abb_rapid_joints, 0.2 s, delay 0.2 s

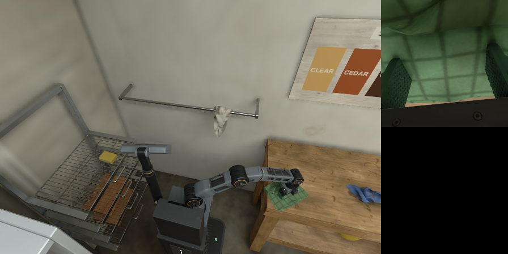R joints 71 50 56 0 75 68, 251 -564 914, 0 0 -100, 66 -75 0, 89. Torso joints 416. Camera -519 -208 2147, 69 23 -69, 27 -96 -5
MoveAbsJ [71.2,49.6,55.6,-0.1,74.8,67.8], vmax, fine, tool0;
g_MoveTo 89.4;
Set_torso [415.6];

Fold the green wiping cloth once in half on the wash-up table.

MoveAbsJ [70.7,49.7,56.1,-0.1,74.1,54.1], vmax, fine, tool0;
g_MoveTo 89.7;
